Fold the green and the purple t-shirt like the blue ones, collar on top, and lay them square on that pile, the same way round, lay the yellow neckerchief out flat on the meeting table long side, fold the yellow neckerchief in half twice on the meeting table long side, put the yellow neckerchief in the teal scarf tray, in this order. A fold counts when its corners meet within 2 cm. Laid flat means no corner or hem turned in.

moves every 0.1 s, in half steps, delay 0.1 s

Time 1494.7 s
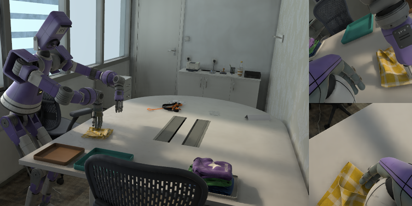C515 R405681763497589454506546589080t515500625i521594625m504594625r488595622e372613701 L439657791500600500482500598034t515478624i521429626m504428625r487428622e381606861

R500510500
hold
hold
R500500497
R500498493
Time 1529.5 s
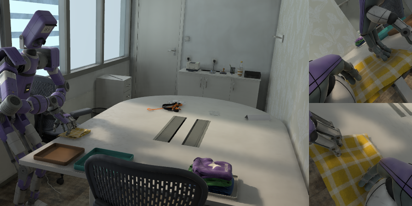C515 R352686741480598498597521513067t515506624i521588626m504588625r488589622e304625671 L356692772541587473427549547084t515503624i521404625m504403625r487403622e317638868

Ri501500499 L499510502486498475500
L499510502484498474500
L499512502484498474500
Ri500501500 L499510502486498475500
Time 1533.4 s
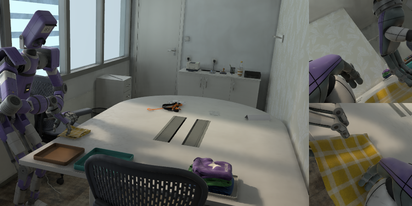C515 R352686741479598497597521513068t515506624i522588625m504588625r488589622e304625671 L362682770570557458450582529063t515492624i521414625m504413625r487413622e313641865

L506494499
L508496496500500503500
Rm500502500 L509498494502500504500
L511498495
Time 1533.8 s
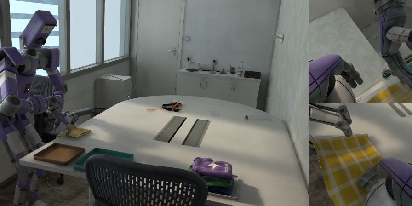C515 R352686741480598497597521513068t515506624i522588625m504588626r488589622e304625671 L363681770570559459449581530063t515492624i521414625m504413625r487413622e314641865

L511500495502500501500
L510502497500500503500
hold
hold
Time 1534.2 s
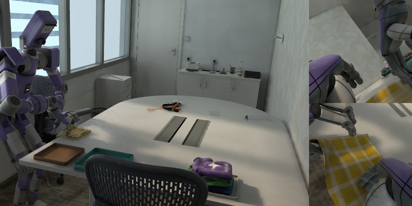C515 R352686741479598497597521513068t515506624i522588625m504588625r488589622e304625671 L365681769569560459448580530063t515492624i521414625m504413625r487413622e315641865

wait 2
L497504500502500501500t500494500i500506500m500506500r500505500
L496508502502500504500t500489500i500511500m500511500r500511500
L493510503502500504500t500496500i500502500m500501500r500506500
L495510504502500504500t500492500i500504500m500501500r500505500
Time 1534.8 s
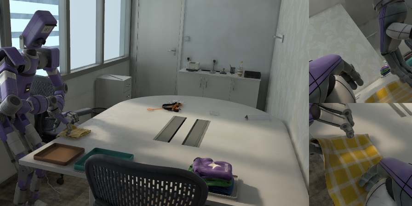C515 R352686741479598497597521513068t515506624i522588625m504588625r488589622e304625671 L364682769568561460447579531052t515487624i521420625m504419625r487419622e314641865

Lt500498500i500503500m500504500r500503500
Lt500497500m500505500
Lt500501500i500500501m500501500r500502500
Lt500494500i500503500m499500500r500504500
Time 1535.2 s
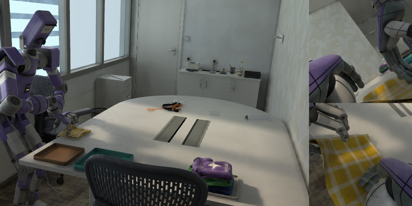C515 R352686741479598497597521513068t515506624i522588625m504588625r488589622e304625671 L364683770567563460446578532043t515482624i521424625m505423625r487424622e314641865

Lt500499500i500501500m499502500r500500499
Lt500496499i500504499r500505500
Rm501501500 L497504500502500501500t500498500i500504500m500503500
L496508502504500505500t500496500i500505500m500508500r500505500
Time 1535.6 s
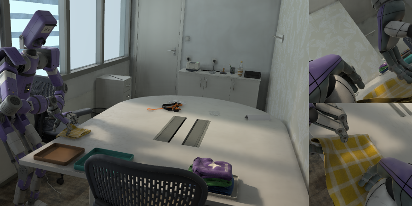C515 R352686741479598497597521513068t515506624i522588625m504588625r488589622e304625671 L364683770567563460446578532038t515479624i521426625m504425625r487427621e314641865

L495508504504500505500i500504500m500510500r500505500
L495508504504500505500t500497500i500505500m500505500r500504500
L494506501502500504500t500497500i500504500m500503500r500503500
Rm500501501 Lt499496500i500503500
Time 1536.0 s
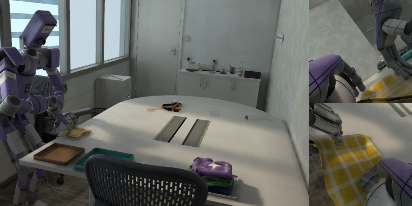C515 R352686741479598497597521513068t515506624i522588625m505588625r488589622e304625671 L363685770565566462443575534027t516475624i521433625m504434625r487434622e314640866

Lt499499500i500501500m501500500r500501500
Lt500496499i500503499m500502499r500506500
Lt500499500i500501500m500501500r500499500
Rm499502500 Lt500497500i500501500r500502500
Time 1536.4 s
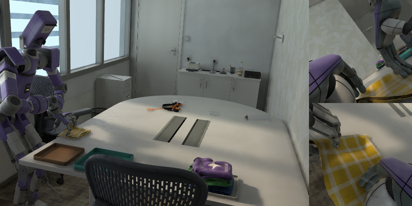C515 R352686741480598497597521513068t515506624i522588625m504588625r488589622e304625671 L362685770564567462443575534020t515471624i521437625m504435625r487438622e313641866

L500502500500500503500t500494499i500503500m500501500r500503500
L498506503504500505500t500497500i500504500m500504500
L497506505504500505500t500497500i500504500m500505500
Lt500498501m500505500
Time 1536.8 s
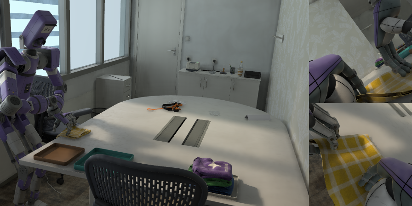C515 R352686741479598497597521513068t515506624i522588625m504588625r488589622e304625671 L362686771563568463441573535014t515467623i521439625m504437625r487440622e313640866

L500502500t500499500i500499500m501500500r500501500
Lt500496499i500503499m500501499r500505500
Lt500499500i500501500m500501500r500501500
Rm500501501 L499500502502500501500t500497501i500503501m500504501r500504500
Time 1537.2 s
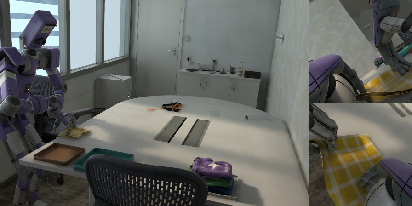C515 R352686741479598498597521513068t515506624i522588625m504588625r488589622e304625671 L362687771562569463440572535008t515465624i521442625m504441625r487443622e313640866

L496502502502500504500i500503501r500505500
L496504502t500496500i500505500m500505500
Rm501501500 Lt500494500i500507500m500506500r500506500
Li500506499m500506499r500505500
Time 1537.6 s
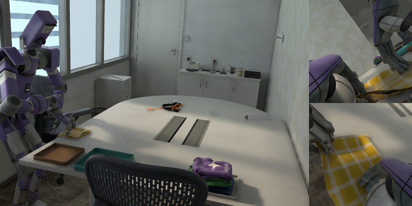C515 R352686741480598498597521513068t515506624i522588625m504588626r488589622e304625671 L361687771561571464439571536002t515462625i521446626m504445626r487448622e313640867

Lt500492499i500507498m500507499
Li500505498m500503498
Lt501486495i499508497m500505497
Lt501480493i499511496m501506496
Lt501480493m501507497
Li498512496
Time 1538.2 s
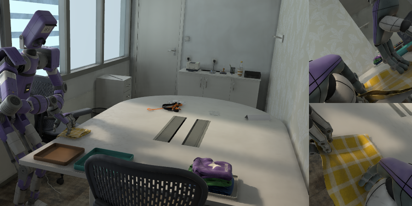C515 R352686741479598497597521513068t515506624i522588625m504588625r488589622e304625671 L361687771561571464439571536000t515462626i522447626m504447626r487453622e313640867

Li498511496
R500500500500500500500t500496500i499504500m499506500r500504500
R498492499501502496500t500492500i499508500m499512500r500508500 Lm500507497
R496484499501502491500m500512500 Lt502478492i499510496
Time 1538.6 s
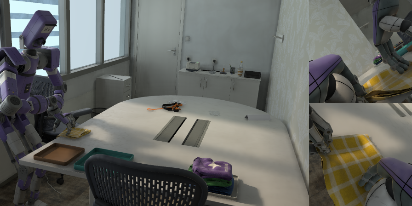C515 R352686741480598497597521513070t515505625i521589625m504589625r488590622e304625671 L361687771561571464439571536000t515464626i521449626m504447627r487453622e313640867

R494484501501502488500m500505500e490496493
R492490504501504481500m500498500e485502494
R491500506503504475500 Lm500507496
R489508509502504472500
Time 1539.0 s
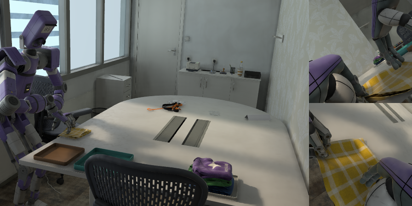C515 R352684741487599498599513511085t515498624i521596625m504599625r488596622e302624670 L361687771561571464439571536000t515464626i522450625m504448627r487453622e313640867

R487512511502504472500
R487518511504504471500 Lm501507497
R487522511502504470500
R487522511502504470500
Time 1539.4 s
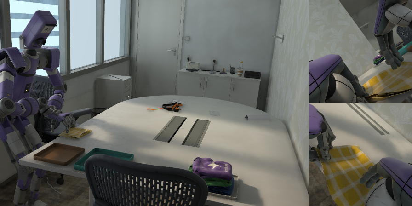C515 R350686743511599501599489508084t515498624i521596625m504597625r488597622e293629671 L361687771561571464439571536000t515464626i522450625m503448626r487453622e313640867

R487520511504504471500
R490520507502504470500 Lt502477492
R495516504501502471500e475516514
R496516502501502471500e481512513
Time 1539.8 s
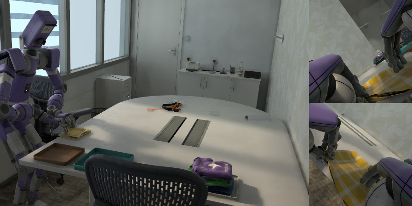C515 R348690745530595501595470505084t515498624i521596625m504597625r488597622e284634674 L361687771561571464439571536000t515464626i522450625m503448627r487453622e313640867

R496514499501504471500e480514515
R496514499502504470500e480516518
R497514500500502468500
R499514502499502470500
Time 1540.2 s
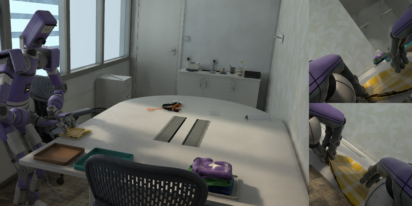C515 R348693745550586501586450502084t515498624i521596625m504597625r488597622e280638677 L361687771561571464439571536000t515464626i522450625m503448627r487453622e313640867

R497512500501502471500
R498510499501502471500
R500512500501502471500
R502512501500502473500
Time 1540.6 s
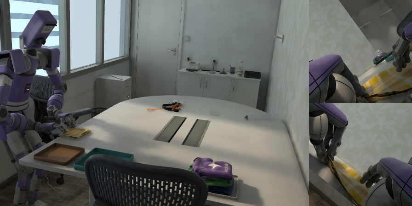C515 R348695746569573500573431501084t515498624i521596625m504597625r488597622e278641682 L361687771561571464439571536000t515464626i522450625m503448627r487453622e313640867

R501510498501502478500
R500506497500502486500
R501502498500502493500
hold
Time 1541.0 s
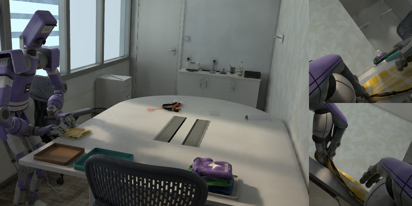C515 R349697745581558499558419500084t515498624i521596625m504597625r488597622e278645687 L361687771561571464439571536000t515464626i522450625m503448627r487453622e313640867

R500500500
hold
R503500500t500504500i500494501m500496500r500496500
R508496499t500510500i500493501m500490500r500490500
R514494498t500504500m500495500r500495500
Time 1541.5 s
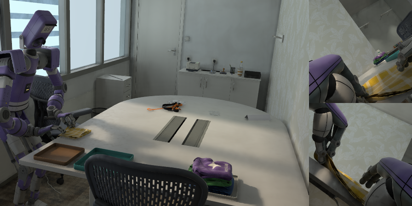C515 R349697745582558499558418499078t515500625i521593626m504594625r488594622e278645688 L361687771561571464439571536000t515464626i522450625m503448627r487453622e313640867

R517492497t500504500i500497500m500495500r500495500
R520488497t500503500i500498500m500497500
R520486497i501497500
R518486496t500501500i500501500m500499500
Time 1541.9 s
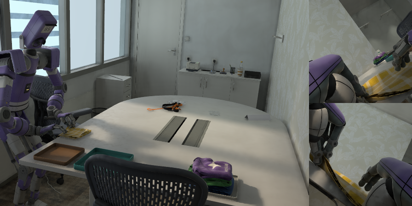C515 R353694745582558499558418499066t515506625i521588626m504587625r488587622e279644687 L361687771561571464439571536000t515464626i522450625m503448627r487453622e313640867

R514484498t500506500i500498500m500498500e511494491
R507484500t500501500m500499500
R503484500t500503500i500498500m500498500r500495500
R500484500t500498500m500501500r500499500
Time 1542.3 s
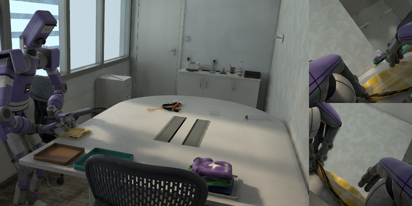C515 R355691744582558499558418499061t515510625i521586626m504586625r488587622e281643685 L361687771561571464439571536000t515464626i522450625m503448627r487453622e313640867

R497484500m500501500r500501500
R497484500
R497484500
R497484500
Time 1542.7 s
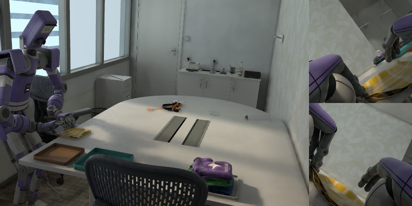C515 R355688744582558499558418499063t515508625i521586626m504586625r488586622e280642684 L361687771561571464439571536000t515464626i522450625m503448627r487453622e313640867

R497486500
R499486502
R500486500
R501486498
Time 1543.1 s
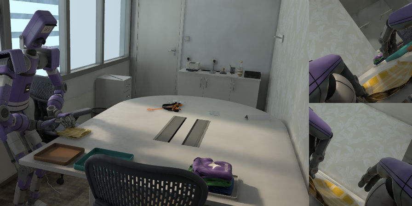C515 R355684745582558499558418499063t515508625i521586626m504586625r488586622e280641682 L361687771561571464439571536000t515464626i522450625m503448627r487453622e313640867

R501486498
R504488498
R508492499500500503500
R510496500
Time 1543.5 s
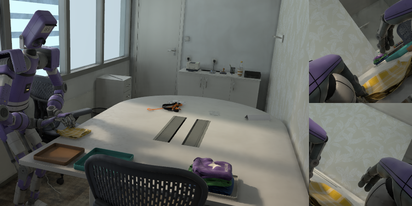C515 R355681744582558499558418499063t515508625i521586626m504586625r488586622e280640681 L361687771561571464439571536000t515464626i522450625m503448627r487453622e313640867

R510498500499500504500
R507498500
hold
R501500498
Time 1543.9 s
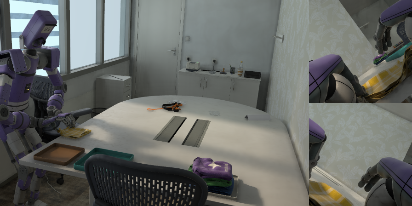C515 R357681744580560499560420500063t515508625i521586626m504586625r488586622e280640680 L361687771561571464439571536000t515464626i522450625m503448627r487453622e313640867

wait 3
R496506502500500503500t500504500i500497500m500495500r500496500
R495510504501500506500t500509500i500492500m500490500r500490500
R495512504t500510500i500490500m500490500r500490500
R494510501500500503500t500504500i500496500m500495500r500495500
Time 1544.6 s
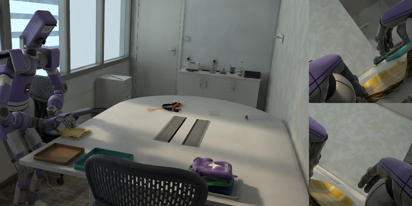C515 R356682744579562499562421499055t515512625i521582626m504581626r488582622e280640680 L361687771561571464439571536000t515464626i522450625m503448627r487453622e313640867

R496506502t500503500i500496500m500497500r500498500
Rt500502499i500497499r500494500
R500500500t500501500m500499500r500499500
Rt500501500
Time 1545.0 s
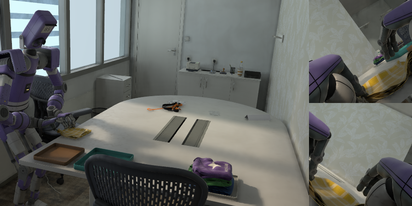C515 R356684745578563499563422499042t515518624i521575626m504575625r488574622e280640681 L361687771561571464439571536000t515464626i522450625m503448627r487453622e313640867

hold
Rt500501500m500498500r500498500
R497502500500500503500t500507500i500494501m500495500r500494500
R496506499500500507500t500510500i500490501m500495500e505496496
